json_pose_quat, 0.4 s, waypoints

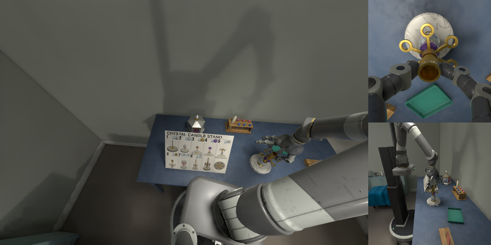R 431 -277 197, 0 0 -100, 73 68 0, 25, tips 0 -26 175, 30 107 171, 0 22 177, -30 106 171. Base. Camera 12 175 905, 57 15 -80, 26 -97 0
{"arm": {"position": [0.431, -0.277, 0.197], "rotation": [0.001, 0.401, 0.916, 0.001], "gripper": 0.025, "thumb": [0.000, -0.026, 0.175], "index": [0.030, 0.107, 0.171], "middle": [0.000, 0.022, 0.177], "ring": [-0.030, 0.106, 0.171]}, "base": [0.000, 0.000, 0.000]}

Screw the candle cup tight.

{"arm": {"position": [0.429, -0.276, 0.198], "rotation": [0.000, 0.754, 0.657, 0.000], "gripper": 0.010, "thumb": [0.000, 0.000, 0.164], "index": [0.030, 0.102, 0.173], "middle": [0.000, -0.017, 0.158], "ring": [-0.030, 0.099, 0.175]}}
